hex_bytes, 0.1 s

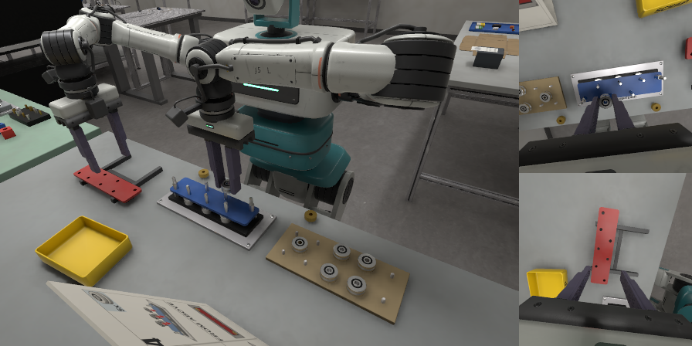R -384 392 610, 0 100 0, 55 0 83, 72. L -87 403 507, 0 100 1, -83 0 55, 31. Base. Camera 492, -3 60 80, 100 5 0

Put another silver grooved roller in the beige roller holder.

6D98437FC8008008007078286EA7F5800800800FFF800800800
